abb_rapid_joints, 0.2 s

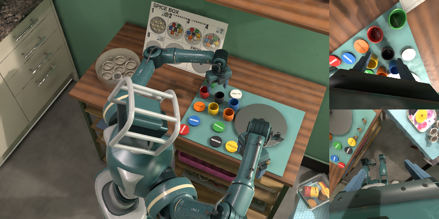R joints -14 139 44 107 141 -92 44, 351 -225 1132, 0 0 -100, 0 -100 0, 110. L joints 87 46 -80 86 -92 99 -57, 519 261 909, 0 0 -100, 99 -13 0, 71. Torso joints 306. Base. Camera -147 -690 2348, 22 54 -81, 90 -43 -4
T_ROB_R: MoveAbsJ [-14.5,139.0,43.7,106.7,140.7,-92.2,43.6], vmax, fine, tool0;
T_ROB_R: g_MoveTo 110.0;
T_ROB_L: MoveAbsJ [87.3,45.7,-79.7,86.3,-92.4,98.6,-57.2], vmax, fine, tool0;
T_ROB_L: g_MoveTo 71.2;
Set_torso [306.3];
Set_base [0.0,0.0,0.0];

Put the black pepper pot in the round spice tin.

T_ROB_R: MoveAbsJ [-14.6,138.8,43.6,107.2,140.5,-91.7,43.8], vmax, fine, tool0;
T_ROB_L: MoveAbsJ [86.6,43.6,-81.4,83.9,-93.1,96.0,-57.3], vmax, fine, tool0;
T_ROB_L: g_MoveTo 72.9;
Set_torso [309.5];
